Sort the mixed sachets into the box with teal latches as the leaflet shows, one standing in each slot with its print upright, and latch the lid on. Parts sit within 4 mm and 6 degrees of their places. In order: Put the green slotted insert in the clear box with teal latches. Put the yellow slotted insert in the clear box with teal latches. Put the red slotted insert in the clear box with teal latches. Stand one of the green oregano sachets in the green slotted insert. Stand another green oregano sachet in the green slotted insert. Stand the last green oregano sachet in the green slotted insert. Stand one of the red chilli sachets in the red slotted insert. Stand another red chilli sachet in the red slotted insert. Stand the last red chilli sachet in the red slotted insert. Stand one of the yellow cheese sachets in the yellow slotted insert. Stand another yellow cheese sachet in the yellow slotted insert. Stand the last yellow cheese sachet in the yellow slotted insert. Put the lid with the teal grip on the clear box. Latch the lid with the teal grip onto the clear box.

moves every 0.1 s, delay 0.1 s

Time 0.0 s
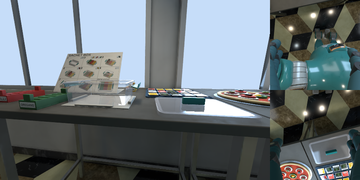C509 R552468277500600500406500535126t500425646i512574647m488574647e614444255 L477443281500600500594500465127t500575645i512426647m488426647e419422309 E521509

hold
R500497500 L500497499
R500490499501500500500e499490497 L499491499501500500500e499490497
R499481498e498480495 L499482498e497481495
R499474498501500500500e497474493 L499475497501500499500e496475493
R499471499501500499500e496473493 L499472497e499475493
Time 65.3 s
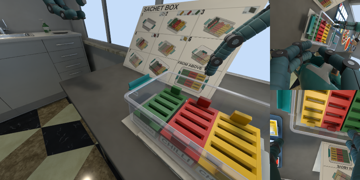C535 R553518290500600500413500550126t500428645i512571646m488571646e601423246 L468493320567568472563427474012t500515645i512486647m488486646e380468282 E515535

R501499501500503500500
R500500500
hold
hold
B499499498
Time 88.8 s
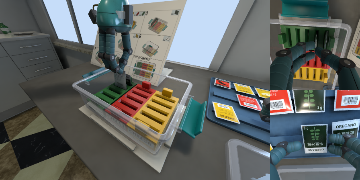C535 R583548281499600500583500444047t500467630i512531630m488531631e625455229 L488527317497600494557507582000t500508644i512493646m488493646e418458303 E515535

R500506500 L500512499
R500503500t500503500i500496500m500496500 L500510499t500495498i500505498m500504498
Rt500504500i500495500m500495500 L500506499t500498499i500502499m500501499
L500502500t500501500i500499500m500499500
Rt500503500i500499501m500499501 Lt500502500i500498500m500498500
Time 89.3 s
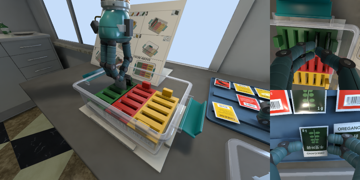C535 R584550282500600500583500444042t500470630i512528630m488529630e625457229 L488532317497600494557507582000t500508645i512493646m488492646e418461303 E515535

Rt500503499i500499500m500499500 Lt500503500i500497500m500497500
Rt500504499i500498500m500498500
Li500498500
Lt500502500i500498500m500498500
R500501499i500497499m500497499 L500498501t500503501i500496501m500497501
R500495499 L500491501t500503501
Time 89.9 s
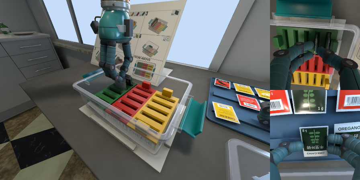C535 R583550282500600500583500444041t500471629i512528630m488529630e625457229 L488532317497600494557507582005t500511645i512490646m488489646e418461303 E515535

R500487500 L500483500500501499500
R497481503499503501500 L503473499501503497500m500499500
R492481505499506503500 L506469499501507495500t500501500m500499500
R485483510498511507500 L513476499503514490500
R478486513497517510500 L518486498504520486500
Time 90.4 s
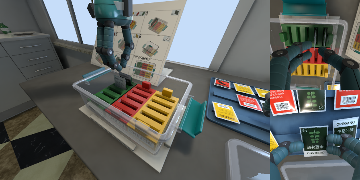C535 R582544282499600500581501441039t500471629i512528630m488528630e625454229 L489523317499600495559504580011t500514646i512486647m488487647e416457303 E515535

R472485518496521513500e494499512 L521491498505523483500
R468484520496524515500e493499512 L521492498505524482500
R467482521496526515500 L521492498505524483500
R466483520495526516500 L521492499505523483500
R466484519495526516500 L522493498504523483500
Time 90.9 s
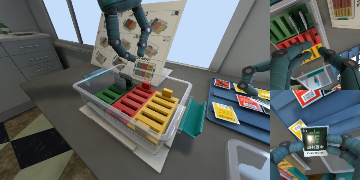C535 R566535292474596498549512414039t500472629i512527630m488528630e622454234 L500516316528596498585476547012t500515646i512486647m488486647e411459301 E515535

R466483520496526516500 L521493499504524482500
R466482520496526516500 L522492499505524482500
R466484519496526516500 L522492499505524482500
R467484518496525515500 L522492499505524482500
R469485517496524515500 L521493499505523483500
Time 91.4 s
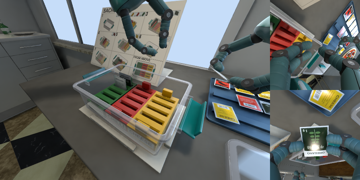C535 R547525302449585510499511401039t500472629i512527630m488527630e620456238 L513511315554583488584446506012t500515646i512486647m488486647e409468301 E515535

R473486515497521513500e496495506 L518494499505519486500
R478489512498517510500 L515495499504516488500
R484492509498512507500 L511497500502512491500
R490495505499507505500 L507498500501507495500
R496498502 L503499500501503498500
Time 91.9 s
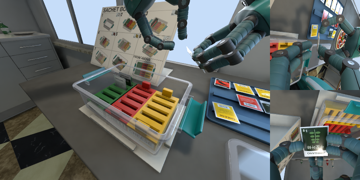C535 R533518310438574525464501407038t500472629i512527630m488527630e617454241 L522508314567569473565428476012t500515646i512486647m488486647e415478302 E515535

R499500500500501501500
hold
hold
L504504498
L507508497
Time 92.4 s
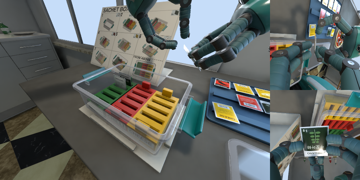C535 R532518311437573526461500408038t500472629i512527630m488527630e617454242 L523507314567568472563427473012t500515646i512486647m488486647e415478302 E515535

L508509496
L506506497
L504504498
L503503499t500496500i500505500m500505500
Lt500495500
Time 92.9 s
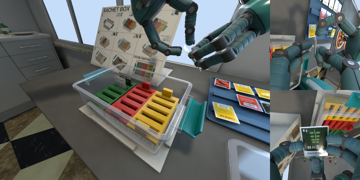C535 R532518311437573526461500408038t500472629i512527630m488527630e617454242 L526511313567568472563427473012t500515646i512486647m488486647e418480302 E515535

L501501499t500495500i500506500m500506500
Lt500495500i500506500m500506500
Lt500495500i500505500m500506500
Lt500498499i500502499m500502499
Rt500503499i500498500m500498500 L500499500t500495497i500504497m500503497
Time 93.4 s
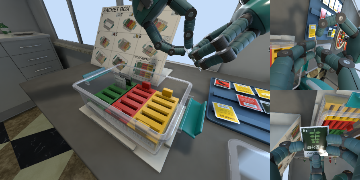C535 R532518311437573526461500408038t500472629i512527630m488527630e617454242 L526511313567568472563427473000t500509646i512493648m488493648e418480302 E515535

R499499500t500501500i500500501m500500501 Lt500492495i500506496m500506496
Rt500497501i500503502m500503502 Lt500491496i500507497
R500500500t500494502i500506502m500506502
Rt500493502 Lm500507498
Rt500496501m500504501
hold
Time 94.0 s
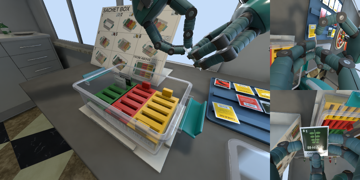C535 R532517311437573526461500408046t500468631i512531632m488531632e617454242 L526511313567568472563427473000t500508645i512493646m488493646e418480302 E515535

L500499500
R500499500
L500499500
R501498499 L500499500500499501500
R505493497 L497499500500497502500
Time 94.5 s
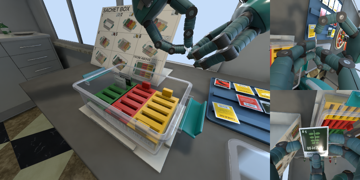C535 R532517311437573526461500408051t500466631i512533632m488533633e617454242 L527511313567568472563427473000t500508645i512493646m488493647e418480302 E515535

R511489495499502499500t500501499 L494500500499495504500e493490500
R517493494497507499500t500503499i500498500m500498500 L489500500498491507500
R521501494494513498500t500501498i500499498m500498498 L484499499497486510500
R526507495490520497500t500502500i500499500m500498500 L477499499496481514500
R528511495488524497500t500503499i500498499m500497499 L473498499495477517500
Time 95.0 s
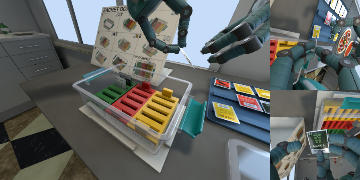C535 R539515308441575529452496413047t500468630i512532632m488532632e620450236 L522511313563575479573434485000t500508645i512493646m488493647e414474302 E515535

R530514495487526497500t500505498i500496499m500496499 L471498499495474519500
R531516494487527496500t500504499 L470499499495472520500
R532515494486527496500t500497500i500501499m500502499 L469499499494472520500
R531515494486527496500i500503500 L469500499494472520500
R532515495486528496500 L469500499494472521500
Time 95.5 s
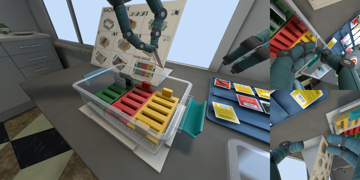C535 R556522306461586534417484447040t500471629i512529630m488529631e621442232 L506510312541591496588462530000t500508645i512493646m488493647e409459300 E515535

R531515495487528496500m500501500e496492502 L469500499494472521500
R531516495487527496500 L471500500494474519500
R530515495487527496500 L474500500495476517500
R530516494486527496500 L479504500496480515500
R531515495486527496500 L484508499497485512500
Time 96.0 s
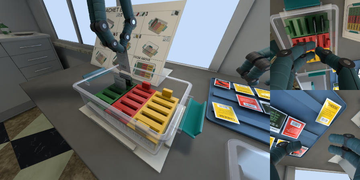C535 R572530303481595527402483493047t500467629i512531631m488531630e619440233 L490511312510599498572494569000t500508645i512493646m488493647e411451300 E515535

R531515496487527496500 L491515500498492507500
R530515497488526496500 L496522500499497503500
R526513497489522497500 L499523500
R521510497491517497500e495502509 L500519500
R515507498494512498500 L500511500
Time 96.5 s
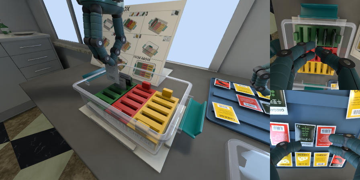C535 R589539300497600506412495547047t500467629i512531631m488531630e617443237 L484519312496600495558507582000t500508645i512493646m488493647e413454301 E515535

R509504499496508499500
R504502499
hold
hold
hold
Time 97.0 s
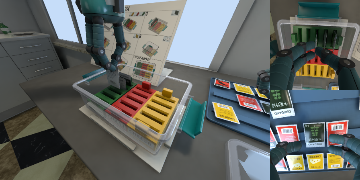C535 R594541299500600500419500558047t500467629i512531631m488531630e616443240 L484522312496600495558506581000t500508645i512493646m488493647e413455301 E515535

R501507501 L500506500500500499500
R501514502 L500511500499500498500
R501518501500501500500 L500513500
R501515501 L500512500
R501513500 L500513499e501503501
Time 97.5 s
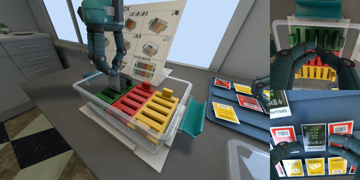C535 R594547300500600500419500559047t500467629i512531631m488531630e616446241 L484526312498600494558506581000t500508645i512493646m488493647e412457301 E515535

R500510500 L500513499
R500507499 L500511499
R500504500t500503500i500496500m500496500 L499510499t500494497i500505498m500505497
Rt500504501i500496501m500495501 Lt500498499i500502499m500502499
Rt500507500i500496501 L500502501t500501500i500499500m500499500
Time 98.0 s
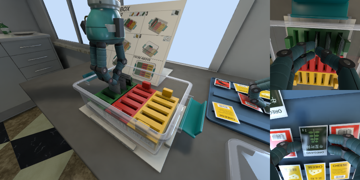C535 R594550300499600500419499559043t500469629i512529629m488529630e616448242 L484532311498600494558506581000t500508645i512493647m488493647e413460302 E515535

Rt500503500i500499501m500499501 Lt500502500i500498500m500498500
Rt500502499m500499500 Lt500503500i500497500m500497500
Rt500503499i500498500m500497499 Lt500503500i500497500m500497500
Lt500502500i500497500m500496500
hold
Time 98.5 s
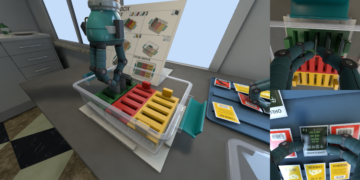C535 R594550300499600500419499559040t500471629i512527630m488528630e616448242 L484532312498600494558506581005t500512645i512490647m488490647e413460302 E515535

R500501499i500498500 L501498500t500503500i500496500m500496500
R500494499 L500491500i500497500
R500486499500499499500 L501482500
R496481501502496500500 L503472500500503498500
R490482501504492501500t500504499m500497500 L506469500501507495500
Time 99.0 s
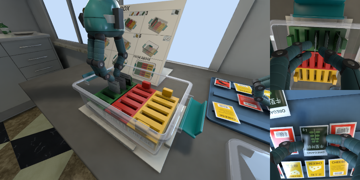C535 R594546300500600501418500558038t500472629i512527630m488527630e616446241 L484527311498600494558506581013t500515645i512486647m488486647e412458302 E515535

R482485502507486502500 L513476501503514490500
R475487504509480503500 L520487501504519485500
R469487505512475503500 L523492501504522483500
R466486505513473504500e502493492 L524492502505524483500
R465485505514472504500 L524492501506524483500
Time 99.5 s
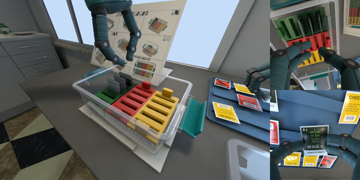C535 R582538302493598516404489526038t500472630i512527631m488527631e617442237 L494517312520598497579485559013t500515645i512486647m488486647e409456300 E515535

R465485505514471504500 L525492501505523482500
R464487505514471504500 L524494502505523482500
R464486507514471504500 L524493503505524482500
R465486506514472504500 L524492503505524483500
R465486506514472504500 L525492503505524483500
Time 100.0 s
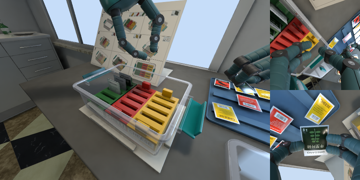C535 R562530305473591531406483470038t500472630i512527631m488527631e619442235 L507513313548587491587454518013t500515645i512486647m488486647e407463300 E515535

R465485507514471505500 L525492502505523483500
R465486507513471505500 L523493502505522483500
R465486507514471504500 L520494503505519485500
R466486507514473504500 L517495502504516488500
R471488506512476503500 L512496501503511492500
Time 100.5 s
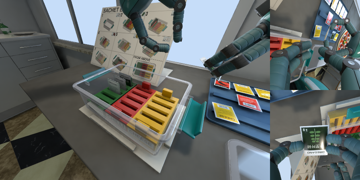C535 R542522309449580532437490423038t500472630i512527631m488527631e619448237 L520509314565572476570431481013t500515645i512486647m488486647e412474301 E515535

R477490505510480503500 L508498500501507495500
R483493503507486502500 L504499500501504497500
R490496502504491501500 L501501500500501499500
R495498501502496501500
R498500500501499501500
